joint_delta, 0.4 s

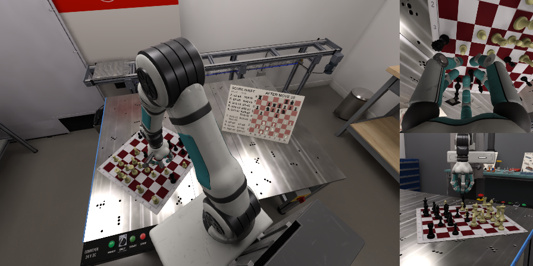R joints -6 28 127 -1 25 30, 470 42 123, 1 -1 -100, 92 -40 1, 33, tips 0 -24 147, 23 -7 147, 15 20 146, -14 20 146, -23 -7 147. Torso joints 762. Base. Camera 4 143 902, 50 -36 -78, -58 -81 0

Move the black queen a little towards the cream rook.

R495439625498439508501t500500500i500500500m500500500r500500500l500500500 B500500500
